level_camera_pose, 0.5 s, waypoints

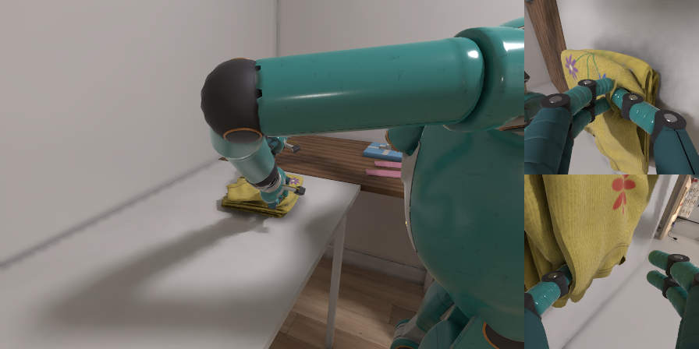R -9 348 942, -49 52 -70, -3 -81 -59, 75, tips 0 -47 146, 12 45 147, -12 45 147. L 47 373 788, 23 61 76, -34 78 -52, 0, tips 0 8 146, 12 -6 147, -12 -7 148. Base. Camera 1229, 0 37 93, 100 1 0
R498587486451552430497419441075t500500500i500500500m500500500 L512593447523561576466578448000t500500500i500500500m500500500 B500500500

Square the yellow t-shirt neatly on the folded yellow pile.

R498587486451552430497419441074i500501500m500501500 L512594447523560577466579449001t500475486i500519490m500520490
